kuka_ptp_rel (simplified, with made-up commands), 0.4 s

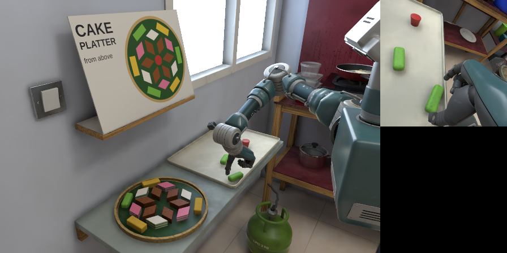R joints 101 52 -122 120 -96 104 18, 388 -274 55, 14 -10 -99, -59 -81 0, 49, tips 15 3 124, 15 91 126, 6 43 74, -10 40 66, -21 39 60. Torso joints 627. Base. Camera 238 673 666, 31 -85 -42, -94 -34 1

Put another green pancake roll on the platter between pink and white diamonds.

PTP_REL {A1 -0.37, A2 -0.22, A3 -0.07, A4 -0.43, A5 -0.27, A6 -0.29, A7 -0.10}
GRIP(49.6)
SET_thumb({thumb_x -0.2, thumb_y -1.0, thumb_z 0.0})
